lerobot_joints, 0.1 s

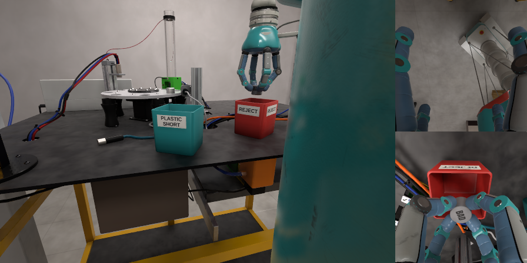R joints -46 85 63 117 -80 105 160, 228 -555 118, 0 0 -100, 84 55 0, 20, tips 0 -17 122, 16 0 122, 0 16 122, -17 0 122. L joints 115 27 -69 75 -67 102 -14, 419 -8 248, 0 0 -100, 0 -100 0, 126, tips 0 73 123, 73 0 123, 0 -73 123, -73 0 123. Torso joints 460. Camera 123 -81 149, 48 -83 -30, -87 -50 0
{"right_j1.pos": -46.2, "right_j2.pos": 85.0, "right_j3.pos": 62.7, "right_j4.pos": 117.1, "right_j5.pos": -80.1, "right_j6.pos": 105.1, "right_j7.pos": 159.6, "right_grip.pos": 16, "right_thumb_x.pos": 0.0, "right_thumb_y.pos": -16.6, "right_thumb_z.pos": 122.4, "right_index_x.pos": 16.4, "right_index_y.pos": 0.0, "right_index_z.pos": 121.6, "right_middle_x.pos": 0.0, "right_middle_y.pos": 16.5, "right_middle_z.pos": 121.9, "right_ring_x.pos": -16.9, "right_ring_y.pos": 0.0, "right_ring_z.pos": 121.6, "left_j1.pos": 114.8, "left_j2.pos": 26.9, "left_j3.pos": -69.2, "left_j4.pos": 74.6, "left_j5.pos": -66.8, "left_j6.pos": 102.0, "left_j7.pos": -13.9, "left_grip.pos": 100, "left_thumb_x.pos": 0.0, "left_thumb_y.pos": 72.7, "left_thumb_z.pos": 123.1, "left_index_x.pos": 72.8, "left_index_y.pos": 0.0, "left_index_z.pos": 123.1, "left_middle_x.pos": 0.0, "left_middle_y.pos": -72.8, "left_middle_z.pos": 123.1, "left_ring_x.pos": -72.8, "left_ring_y.pos": 0.0, "left_ring_z.pos": 123.1, "t1.pos": 460.1}

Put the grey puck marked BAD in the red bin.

{"right_j1.pos": -46.5, "right_j2.pos": 84.1, "right_j3.pos": 60.6, "right_j4.pos": 117.7, "right_j5.pos": -81.6, "right_j6.pos": 103.2, "right_j7.pos": 159.0, "right_grip.pos": 4, "right_thumb_x.pos": 0.0, "right_thumb_y.pos": -6.5, "right_thumb_z.pos": 117.8, "right_index_x.pos": 4.6, "right_index_y.pos": 0.0, "right_index_z.pos": 115.8, "right_middle_x.pos": 0.0, "right_middle_y.pos": 2.8, "right_middle_z.pos": 115.1, "right_ring_x.pos": -5.7, "right_ring_y.pos": 0.0, "right_ring_z.pos": 115.6, "left_j1.pos": 114.8, "left_j2.pos": 26.9, "left_j3.pos": -69.2, "left_j4.pos": 74.6, "left_j5.pos": -66.8, "left_j6.pos": 102.0, "left_j7.pos": -13.9, "left_grip.pos": 100, "left_thumb_x.pos": 0.0, "left_thumb_y.pos": 72.7, "left_thumb_z.pos": 123.1, "left_index_x.pos": 72.8, "left_index_y.pos": 0.0, "left_index_z.pos": 123.1, "left_middle_x.pos": 0.0, "left_middle_y.pos": -72.8, "left_middle_z.pos": 123.1, "left_ring_x.pos": -72.8, "left_ring_y.pos": 0.0, "left_ring_z.pos": 123.1, "t1.pos": 460.1}
